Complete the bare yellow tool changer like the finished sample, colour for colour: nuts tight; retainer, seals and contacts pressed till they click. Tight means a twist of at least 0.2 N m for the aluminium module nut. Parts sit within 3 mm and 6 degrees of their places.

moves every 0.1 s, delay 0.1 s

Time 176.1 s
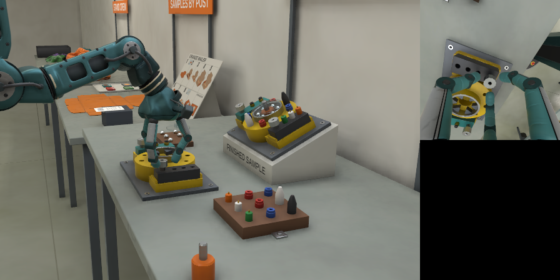C516 R473582497499600500403499475042t500470653i525515652m475515652e403534457

R500502500500499500500t500505500i496498500m504498500
Rt500505500i496498500
Rt500505500i496498500m504498500
Rt500505500i496498500m504498500
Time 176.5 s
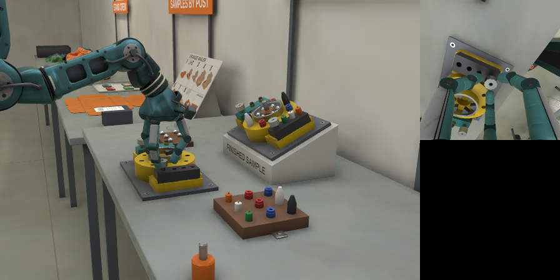C516 R473583497499600500404499472033t500475653i522513652m478513652e403534456

Rt500505500i496498500m504498500
Rt500505500i496497500m504498500
Rt500505500i496497500m504498500
Rt500505500i498499500m504498500
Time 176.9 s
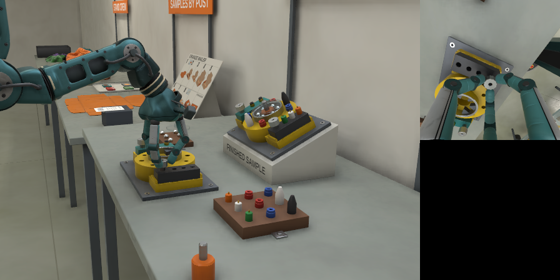C516 R473583497499600500404499472024t500481653i518510653m482510652e403534456

Rt500501499m501500499
Rt500512494i485491492m514492492
Rt500521488i474485483m525486484
Rt500520489m524486485
Ri476486485m523487486
